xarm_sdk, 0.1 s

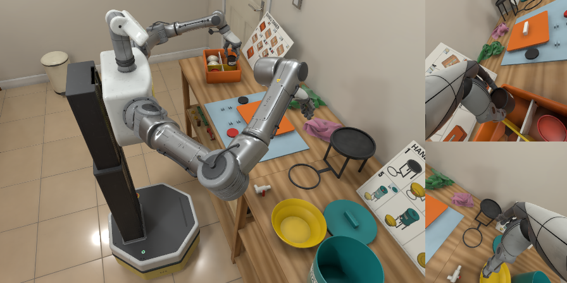R 553 -330 1241, 0 0 -100, 100 0 0, 104, tips 9 -10 133, 25 112 135, 7 113 135, -11 113 131. L 637 475 993, 0 1 -100, -69 72 0, 31, tips 13 -16 134, 16 -79 135, 7 -49 68, -12 -47 60. Base. Camera 83 -1002 1919, 20 66 -72, 96 -28 0
right.set_servo_cartesian([553.3, -330.2, 1241.2, -179.9, 0.1, 90.0])
right.set_gripper_position(850)
right.move_thumb(8.8, -9.9, 133.1)
right.move_index(24.9, 112.2, 134.9)
right.move_middle(6.5, 112.7, 135.3)
right.move_ring(-11.4, 113.1, 131.3)
left.set_servo_cartesian([637.2, 475.0, 993.0, 179.8, 0.3, -136.2])
left.set_gripper_position(255)
left.move_thumb(13.0, -16.3, 134.0)
left.move_index(16.1, -78.7, 135.4)
left.move_middle(7.0, -48.6, 67.6)
left.move_ring(-11.6, -47.0, 60.1)
base.move(0.0, 0.0, 0.0)

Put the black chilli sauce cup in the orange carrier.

right.set_servo_cartesian([553.3, -330.0, 1241.2, -179.9, 0.1, 90.0])
left.set_servo_cartesian([636.1, 475.0, 970.9, 179.8, 0.3, -136.2])
left.set_gripper_position(133)
left.move_thumb(13.0, -28.3, 132.6)
left.move_index(17.4, -66.7, 133.3)
left.move_middle(7.0, -47.8, 68.1)
left.move_ring(-11.1, -46.4, 60.2)
base.move(0.1, -0.1, 0.0)
